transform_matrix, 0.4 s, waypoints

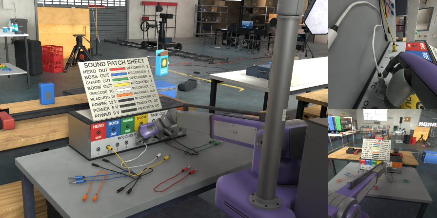R 906 57 52, 69 9 -72, -13 99 0, 0, tips 18 37 104, 19 57 104, 7 33 70, -8 29 63, -17 31 56. Base. Camera -653 910 751, 81 -52 -28, -53 -85 4
matrix: -0.712 -0.129 0.690 0.906 -0.093 0.992 0.091 0.057 -0.696 0.001 -0.718 0.052; gripper: 0.000; thumb: 0.018 0.037 0.104; index: 0.019 0.057 0.104; middle: 0.007 0.033 0.070; ring: -0.008 0.029 0.063; little: -0.017 0.031 0.056
base: 0.000 0.000 0.000

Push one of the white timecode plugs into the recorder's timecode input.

matrix: -0.712 -0.130 0.690 0.910 -0.093 0.992 0.091 0.057 -0.696 0.001 -0.718 0.053; thumb: 0.019 0.045 0.098; index: 0.021 0.050 0.100
